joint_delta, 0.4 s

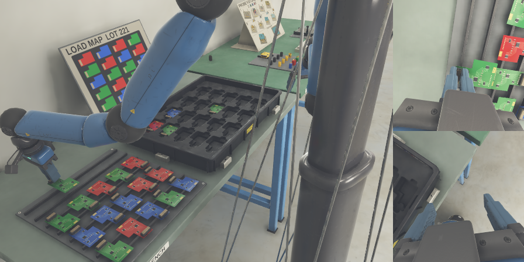R joints 51 -11 121 10 -86 -23, 341 -473 114, 39 -20 -90, -45 -89 0, 94. L joints 38 28 64 14 -97 -109, 506 486 61, 9 -24 -97, -95 -32 -1, 10. Torso joints 799. Base. Camera -479 665 729, 69 -51 -51, -62 -79 -4

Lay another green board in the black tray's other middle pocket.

R500500500500500500500 L426395716524444737490 B500500500
